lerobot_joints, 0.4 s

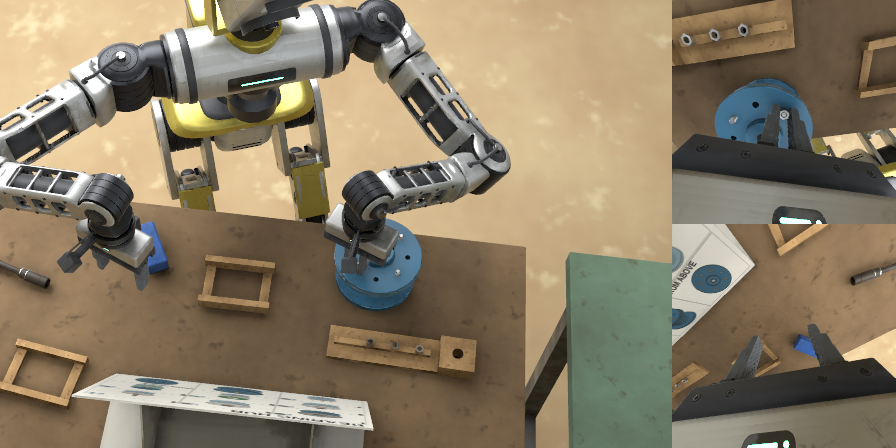R joints 88 67 -65 117 -79 111 -83, 362 -294 961, 0 0 -100, -72 -70 0, 65. L joints 71 25 -58 106 79 -116 29, 409 88 897, 0 -1 -100, -71 -71 0, 12. Torso joints 304. Base. Camera 1249 -288 2466, -50 20 -84, 28 96 6
{"right_j1.pos": 88.1, "right_j2.pos": 67.5, "right_j3.pos": -64.6, "right_j4.pos": 117.1, "right_j5.pos": -79.3, "right_j6.pos": 111.5, "right_j7.pos": -82.8, "right_grip.pos": 59, "left_j1.pos": 71.3, "left_j2.pos": 24.8, "left_j3.pos": -58.1, "left_j4.pos": 105.8, "left_j5.pos": 78.6, "left_j6.pos": -116.3, "left_j7.pos": 28.5, "left_grip.pos": 11, "t1.pos": 304.0, "forward.pos": 0.0, "left.pos": 0.0, "turn_left.pos": 0.0}

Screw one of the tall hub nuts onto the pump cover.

{"right_j1.pos": 88.1, "right_j2.pos": 67.5, "right_j3.pos": -64.6, "right_j4.pos": 117.1, "right_j5.pos": -79.3, "right_j6.pos": 111.5, "right_j7.pos": -82.8, "right_grip.pos": 59, "left_j1.pos": 72.1, "left_j2.pos": 25.2, "left_j3.pos": -59.0, "left_j4.pos": 105.7, "left_j5.pos": 79.4, "left_j6.pos": -115.5, "left_j7.pos": 12.4, "left_grip.pos": 8, "t1.pos": 304.0, "forward.pos": -0.2, "left.pos": 0.0, "turn_left.pos": 0.0}
